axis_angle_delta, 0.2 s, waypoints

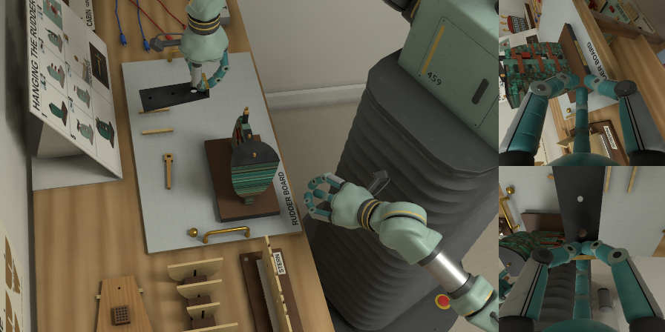R 440 -338 234, 0 5 -100, -80 -59 -3, 2, tips 0 -8 146, 6 2 146, -11 7 147. L 346 -61 100, 6 -83 -55, -73 34 -60, 9, tips 0 12 146, 11 -6 147, -11 -6 147. Base. Camera 975 382 1215, -41 -42 -81, -80 60 9

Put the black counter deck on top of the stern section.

right position: -1.1 1.7 1.8; rotation: 0.01 -0.08 1.00 21.3; gripper: 0.0; thumb: 0.0 1.0 -0.5; index: -1.1 -0.4 -0.6; middle: 1.5 -1.1 -0.9
left position: 0.0 0.0 0.0; gripper: 0.9; thumb: 0.0 0.1 0.0; index: 0.0 0.0 0.0; middle: 0.0 0.0 0.0
base: 0.0 0.0 0.0
